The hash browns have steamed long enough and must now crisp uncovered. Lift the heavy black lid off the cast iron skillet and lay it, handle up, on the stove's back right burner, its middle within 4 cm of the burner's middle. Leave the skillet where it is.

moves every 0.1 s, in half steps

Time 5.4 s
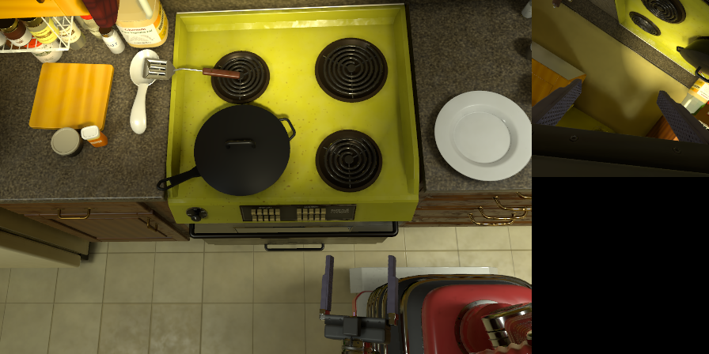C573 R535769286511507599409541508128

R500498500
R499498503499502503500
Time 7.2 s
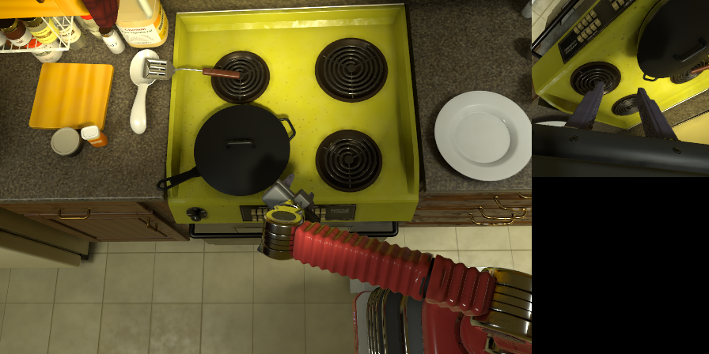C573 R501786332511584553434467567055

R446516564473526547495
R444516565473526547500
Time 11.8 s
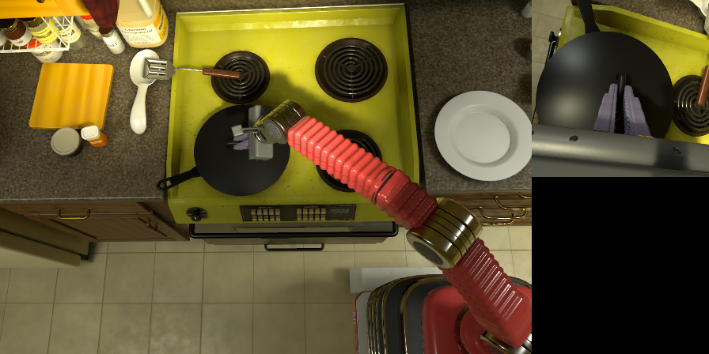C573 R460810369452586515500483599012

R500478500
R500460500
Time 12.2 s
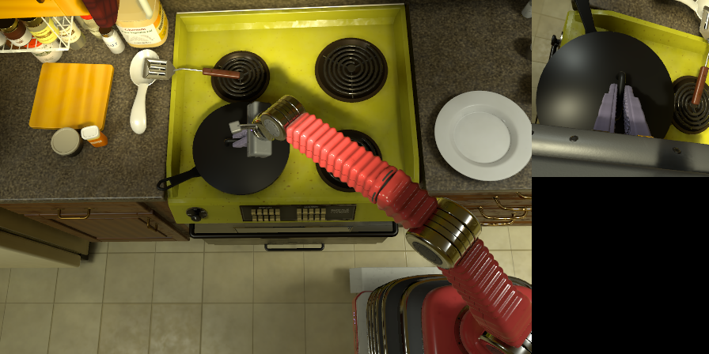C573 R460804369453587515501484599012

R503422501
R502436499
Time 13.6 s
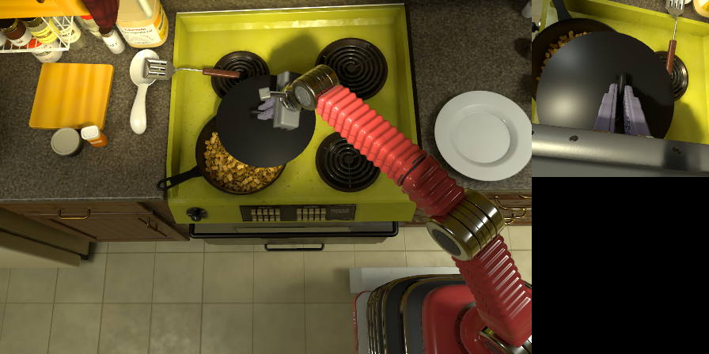C573 R480795386454586520511484598011

R590488567503516501500
R590488567500518500500
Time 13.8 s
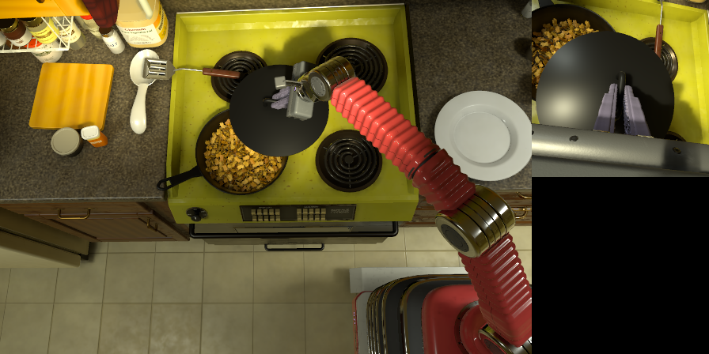C573 R490794394455586523517483597011

R588490568500518500500
R588490568501518502500
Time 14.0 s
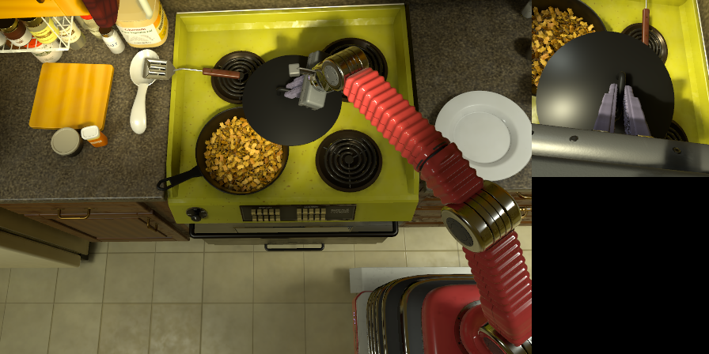C573 R499795401457586526524483596011

R590488569501518502500
R590490569500520500500
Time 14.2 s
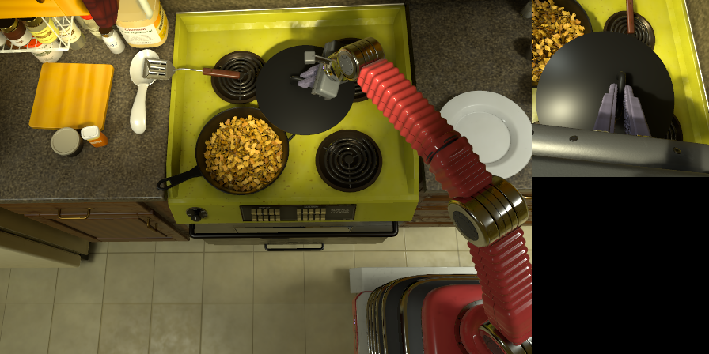C573 R508794409458586529530484594011

R588494568500518500500
R585498567503518501500
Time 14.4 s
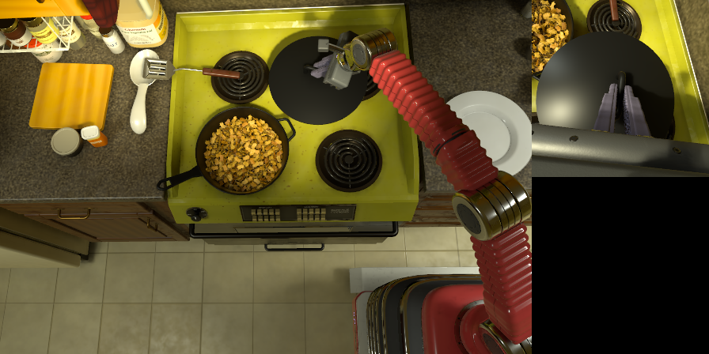C573 R517795416460586531537484592011

R587504566503516501500
R586512564500516500500
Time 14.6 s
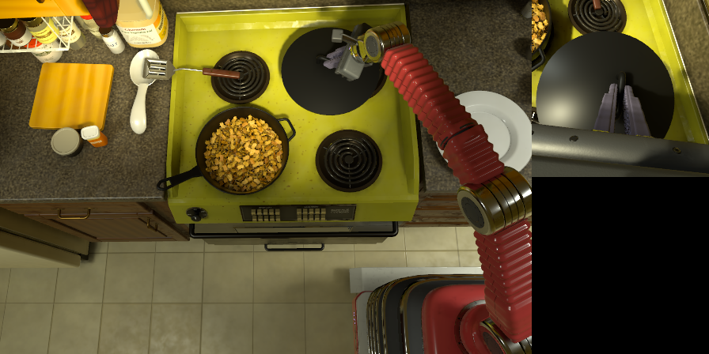C573 R526797424462586534542483589011

R583524563500514500500
R575536558503512501500
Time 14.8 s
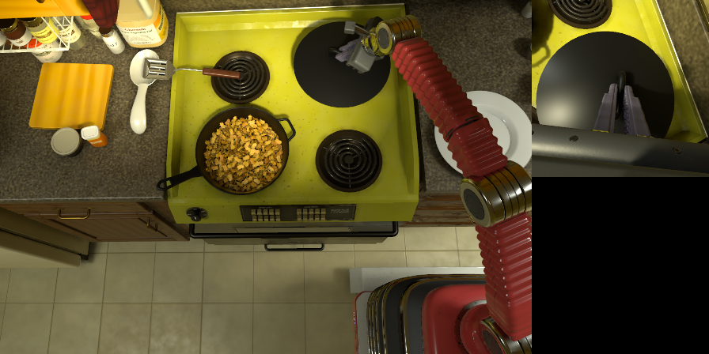C573 R534801431464586536547483587011

R563554546503508501500
R548566533500506500500
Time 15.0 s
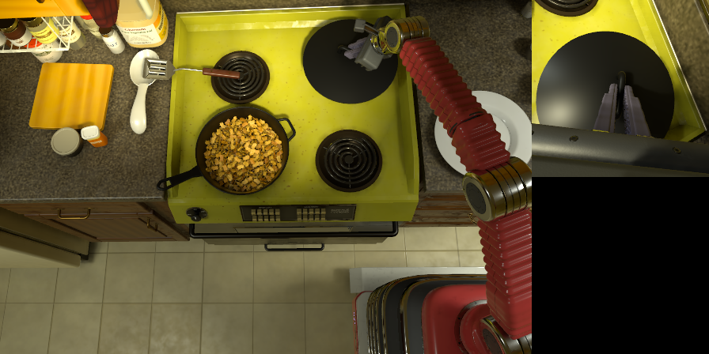C573 R539806435465586537549483586011

R525566517
R511556506
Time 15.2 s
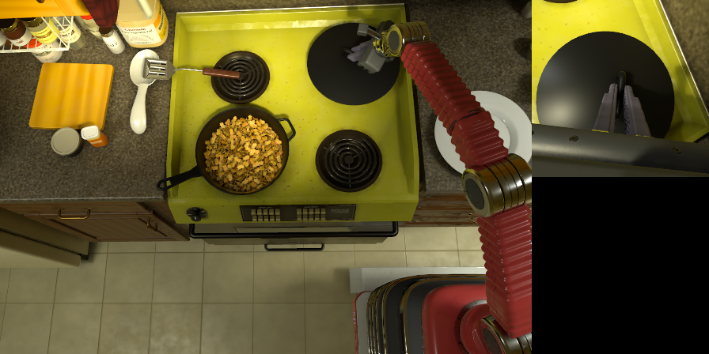C573 R542816438465586537550483585011

R501544497
R501534497
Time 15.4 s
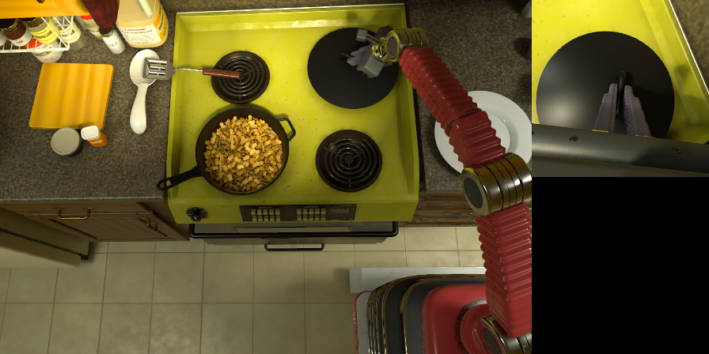C573 R542822438465586537550483585011

R501520497
R501510497
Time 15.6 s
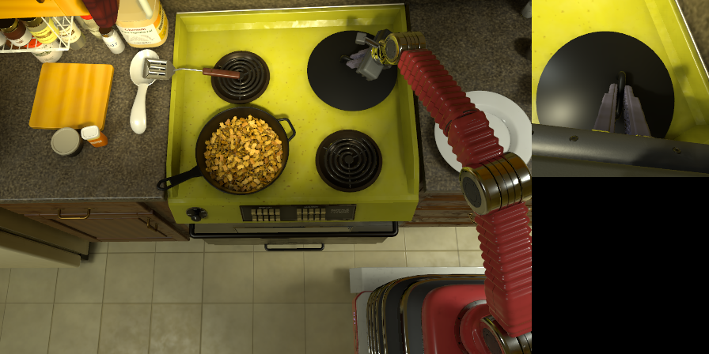C573 R542825438465586537550483585012

R501500497
hold
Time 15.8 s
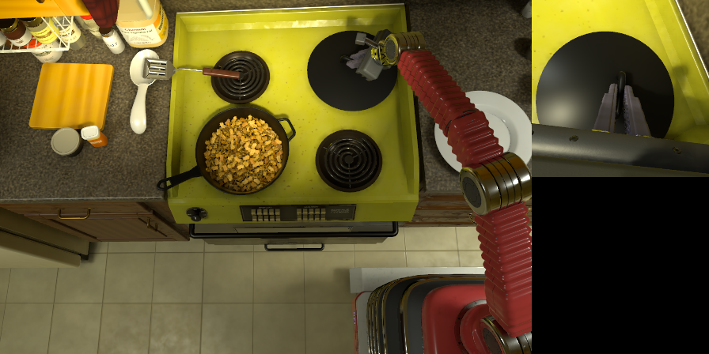C573 R542825438465586537550483585012

hold
R499504498500500500522
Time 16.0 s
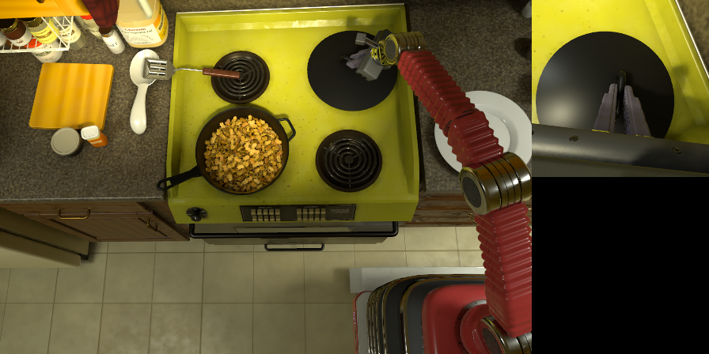C573 R542825438466586537550483585011

hold
hold
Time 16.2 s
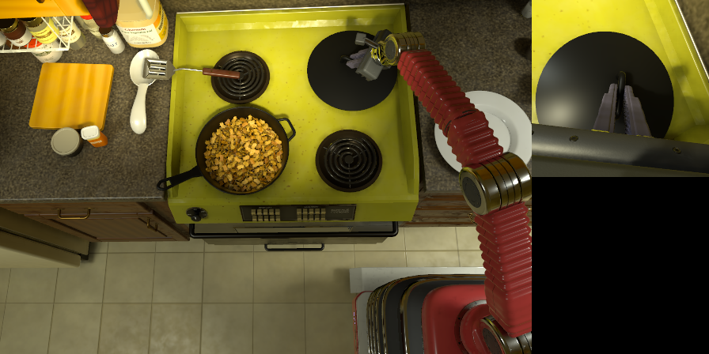C573 R542825438466586538550483585012

hold
R501502497
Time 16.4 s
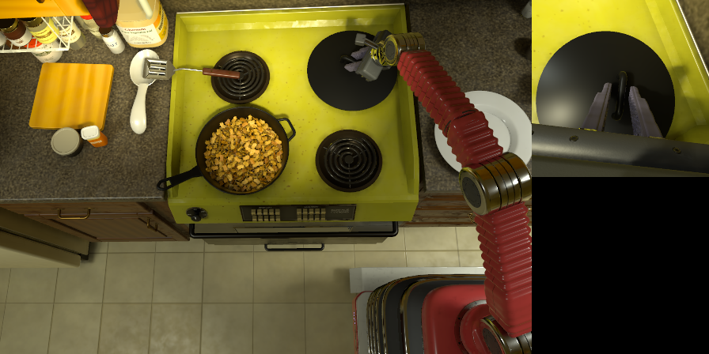C573 R542826438466586538550483585033

hold
R503496497
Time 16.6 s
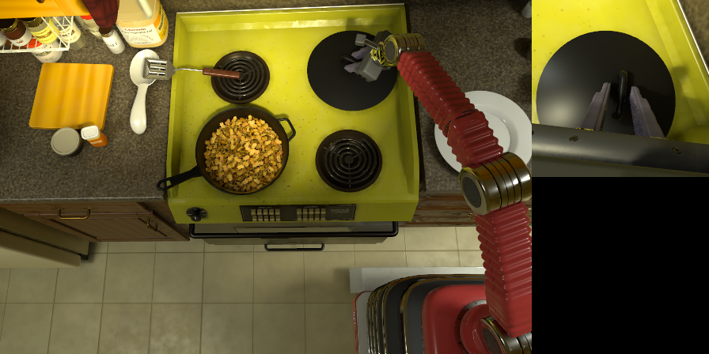C573 R542826438465586538550483585034

R505488496
R509474491500500500505
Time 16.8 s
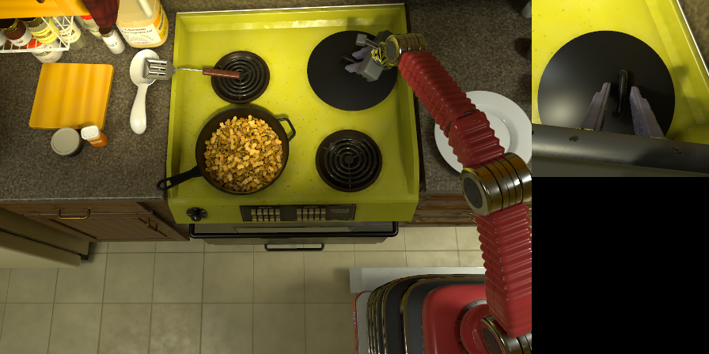C573 R543824437465586538550483585034

R515458484
R521440478500500500530
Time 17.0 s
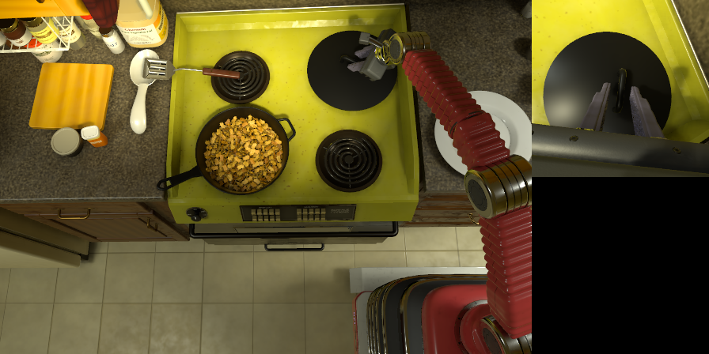C573 R545820435465586538550483585035

R523426474
R525414473498500501534
